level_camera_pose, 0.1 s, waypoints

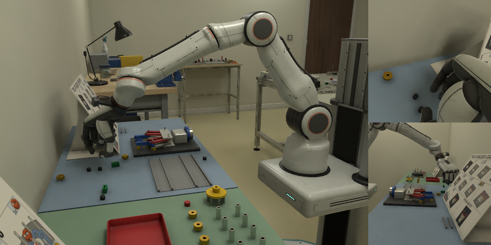R -297 395 987, -9 99 -10, -75 0 66, 21, tips 24 36 154, 24 96 156, 9 62 105, -14 58 94, -30 56 84. Base. Camera 1264, -1 28 96, 100 2 0
R426599497491599490425500566021t500500500i500500500m500500500r500500500l500500500 B500500500

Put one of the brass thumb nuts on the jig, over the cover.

R406601484488599491437500577022i500501501m500500499r500500499l500500499 B500501500
